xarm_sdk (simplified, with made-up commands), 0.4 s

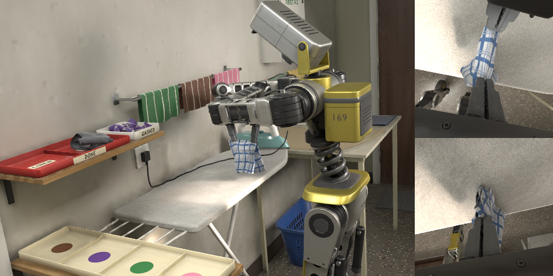R 461 -157 1035, -22 0 -98, 0 -100 0, 2. L 369 -160 1034, 24 1 -97, 0 -100 -1, 2. Base. Camera -519 1483 1513, 55 -80 -24, -84 -54 -10
right.set_servo_cartesian([460.6, -157.3, 1035.2, -179.8, 12.4, 0.2])
right.set_gripper_position(13)
left.set_servo_cartesian([369.4, -160.2, 1033.9, -179.4, -13.9, -0.1])
left.set_gripper_position(15)
base.move(0.0, 0.0, 0.0)

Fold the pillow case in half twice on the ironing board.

right.set_servo_cartesian([461.2, -161.2, 1037.3, -179.9, 12.4, 0.2])
right.set_gripper_position(0)
left.set_servo_cartesian([368.5, -162.1, 1035.3, -179.6, -13.8, -0.1])
left.set_gripper_position(1)
base.move(0.1, 0.0, 0.0)
